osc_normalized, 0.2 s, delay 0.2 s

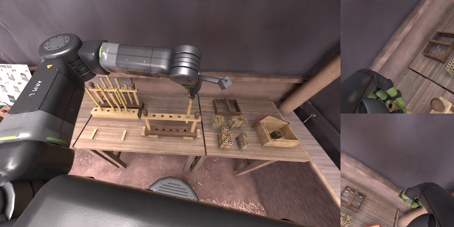R 412 -395 630, 0 0 -100, 100 0 0, 96, tips 15 -12 123, 21 106 124, 4 106 125, -13 107 122, -28 104 102. L 424 -19 334, 3 2 -100, -96 27 -2, 1, tips 18 -45 123, 22 -60 123, 3 -63 123, -13 -79 122, -28 -81 109. Base. Head 10 52. Camera 66 11 671, 60 11 -79, 17 -98 0

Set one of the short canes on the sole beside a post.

[0.000, 0.000, 0.000, 0.000, 0.000, 0.000, -1.00, 0.000, 0.000, 0.000, 0.000, 0.000, 0.000, 0.000, 0.000, 0.000, 0.000, 0.000, 0.000, 0.000, 0.000, 0.000, 0.010, -0.002, -0.205, 0.000, 0.000, 0.000, 1.00, 0.000, 0.000, 0.000, 0.000, 0.000, 0.000, 0.000, 0.000, 0.000, 0.000, 0.000, 0.000, 0.000, 0.000, 0.000, 0.000, 0.000, 0.000, 0.000, 0.000]
